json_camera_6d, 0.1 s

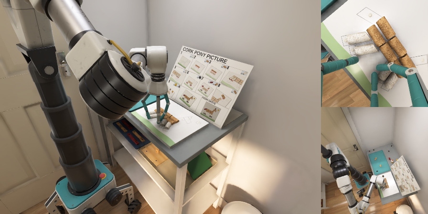R -11 59 824, 0 84 55, 89 24 -38, 33, tips 0 -47 200, 9 5 200, -10 5 200. Base. Camera 532, 0 -84 -55
{"arm": {"position": [-0.011, 0.059, 0.824], "rotation": [0.451, -0.489, 0.747, 0.893, 0.244, -0.379], "gripper": 0.033, "thumb": [0.000, -0.047, 0.200], "index": [0.009, 0.005, 0.200], "middle": [-0.010, 0.005, 0.200]}, "base": [0.000, 0.000, 0.000]}

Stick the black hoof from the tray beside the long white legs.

{"arm": {"position": [-0.019, 0.039, 0.827], "rotation": [0.450, -0.489, 0.747, 0.893, 0.244, -0.379], "gripper": 0.033, "thumb": [0.000, -0.047, 0.200], "index": [0.009, 0.006, 0.200], "middle": [-0.010, 0.006, 0.200]}, "base": [0.000, 0.000, 0.000]}
